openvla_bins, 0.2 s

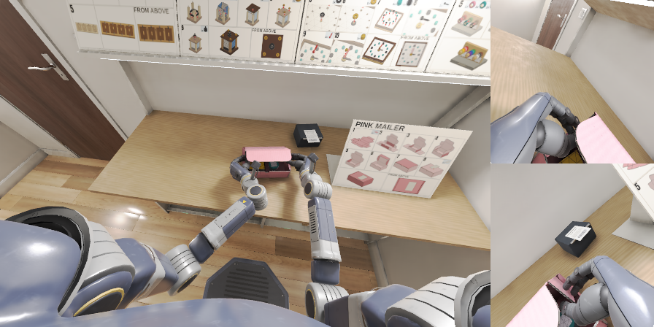R 199 -23 757, -61 -28 74, 78 -37 50, 16, tips 17 28 125, 26 59 127, 6 59 126, -10 43 56, -22 42 51. L -3 -19 755, 30 -46 83, 95 22 -22, 0, tips 16 -37 124, 24 -53 126, 7 -52 125, -10 -43 56, -22 -42 51. Base. Camera 1471, 0 -59 -81

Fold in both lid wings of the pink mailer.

128 128 128 128 128 128 78 126 128 127 126 139 126 128 133 127 128 127 133 128 127 132 128 128 128 128 128 128 0 128 128 128 128 128 128 128 128 129 128 128 129 128 128 128 128 128 128
